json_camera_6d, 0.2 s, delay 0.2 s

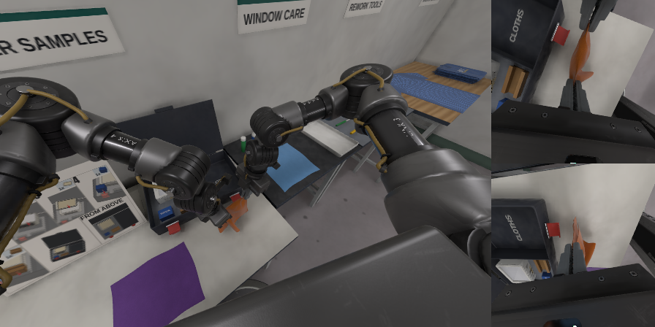R 1 114 602, -21 70 68, 66 61 -43, 3. L -79 167 556, 15 45 88, 67 61 -43, 4. Base. Head -17 48. Camera 670, 0 -67 -75
{"right": {"position": [0.001, 0.114, 0.602], "rotation": [0.720, -0.361, 0.593, 0.663, 0.611, -0.433], "gripper": 0.003}, "left": {"position": [-0.079, 0.167, 0.556], "rotation": [0.730, -0.650, 0.210, 0.666, 0.608, -0.432], "gripper": 0.004}, "base": [0.000, 0.000, 0.000], "head": [-0.298, 0.841]}

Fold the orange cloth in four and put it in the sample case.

{"right": {"position": [0.024, 0.110, 0.608], "rotation": [0.839, -0.235, 0.490, 0.490, 0.717, -0.496], "gripper": 0.001}, "left": {"position": [-0.073, 0.150, 0.572], "rotation": [0.850, -0.519, 0.091, 0.491, 0.716, -0.496], "gripper": 0.000}, "base": [0.000, 0.000, 0.000], "head": [-0.296, 0.841]}
